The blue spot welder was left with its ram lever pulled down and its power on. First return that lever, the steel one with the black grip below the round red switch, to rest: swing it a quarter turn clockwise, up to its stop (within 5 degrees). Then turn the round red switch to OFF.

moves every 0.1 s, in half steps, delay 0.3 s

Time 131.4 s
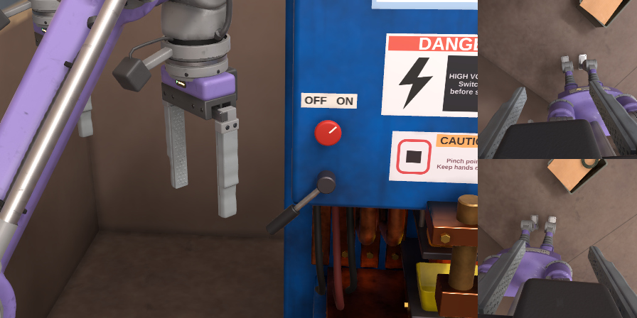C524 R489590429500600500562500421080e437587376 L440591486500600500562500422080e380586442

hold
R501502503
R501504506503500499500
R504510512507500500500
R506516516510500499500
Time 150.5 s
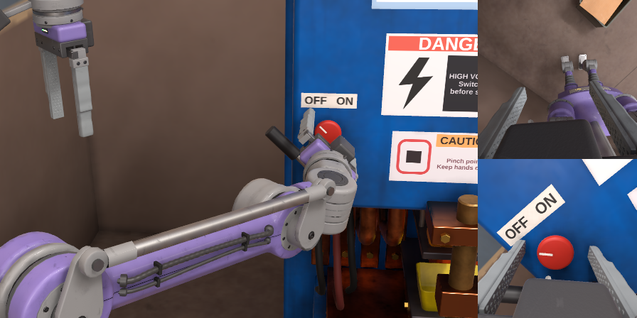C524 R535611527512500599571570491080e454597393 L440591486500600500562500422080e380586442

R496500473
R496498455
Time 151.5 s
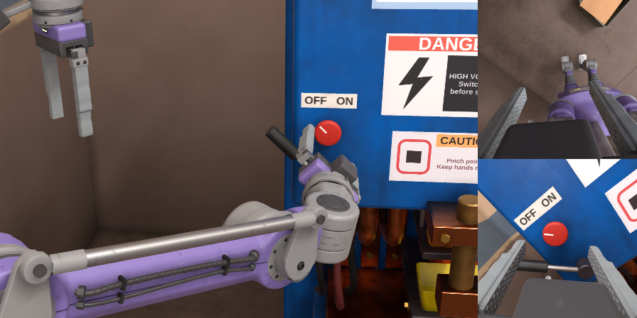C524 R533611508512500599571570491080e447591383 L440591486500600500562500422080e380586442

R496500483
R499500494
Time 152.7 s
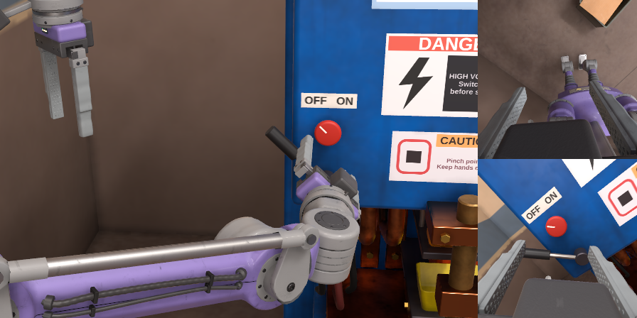C524 R532610498512500599571570491080e441588377 L440591486500600500562500422080e380586442

done
